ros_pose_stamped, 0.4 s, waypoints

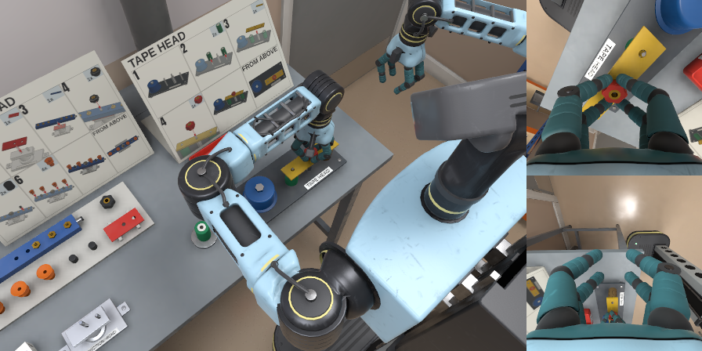R 363 -353 1031, 0 0 -100, -100 1 0, 30, tips 19 -23 131, 19 23 131, -19 23 131, -19 -23 131. L 373 -83 954, 0 0 -100, 81 59 0, 4, tips 19 10 130, 19 -10 130, -19 -10 130, -19 10 129. Base. Camera 14 370 1816, 39 -32 -87, -64 -77 0
right_pose: {position: {x: 0.3631, y: -0.3532, z: 1.0307}, orientation: {x: -0.704, y: 0.710, z: 0.002, w: 0.001}}
right_gripper: {position: 0.0302}
right_thumb: {thumb_x: 0.0186, thumb_y: -0.0230, thumb_z: 0.1313}
right_index: {index_x: 0.0186, index_y: 0.0234, index_z: 0.1314}
right_middle: {middle_x: -0.0186, middle_y: 0.0234, middle_z: 0.1314}
right_ring: {ring_x: -0.0186, ring_y: -0.0234, ring_z: 0.1314}
left_pose: {position: {x: 0.3732, y: -0.0831, z: 0.9541}, orientation: {x: 0.453, y: 0.891, z: 0.000, w: 0.001}}
left_gripper: {position: 0.0037}
left_thumb: {thumb_x: 0.0193, thumb_y: 0.0100, thumb_z: 0.1295}
left_index: {index_x: 0.0186, index_y: -0.0099, index_z: 0.1296}
left_middle: {middle_x: -0.0186, middle_y: -0.0096, middle_z: 0.1296}
left_ring: {ring_x: -0.0186, ring_y: 0.0098, ring_z: 0.1294}
base: {forward: 0.0000, left: 0.0000, turn_left: 0.000}

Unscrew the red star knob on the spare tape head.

right_pose: {position: {x: 0.3626, y: -0.3532, z: 1.0309}, orientation: {x: -0.700, y: 0.715, z: 0.002, w: 0.001}}
right_gripper: {position: 0.0301}
right_thumb: {thumb_x: 0.0186, thumb_y: -0.0234, thumb_z: 0.1314}
right_index: {index_x: 0.0186, index_y: 0.0233, index_z: 0.1314}
right_middle: {middle_x: -0.0186, middle_y: 0.0233, middle_z: 0.1314}
right_ring: {ring_x: -0.0186, ring_y: -0.0233, ring_z: 0.1315}
left_pose: {position: {x: 0.3733, y: -0.0836, z: 0.9545}, orientation: {x: -0.113, y: 0.994, z: 0.001, w: 0.000}}
left_gripper: {position: 0.0000}
left_thumb: {thumb_x: 0.0181, thumb_y: 0.0036, thumb_z: 0.1272}
left_index: {index_x: 0.0186, index_y: 0.0000, index_z: 0.1256}
left_middle: {middle_x: -0.0186, middle_y: -0.0002, middle_z: 0.1257}
left_ring: {ring_x: -0.0186, ring_y: 0.0015, ring_z: 0.1261}
base: {forward: 0.0001, left: 0.0004, turn_left: 0.000}
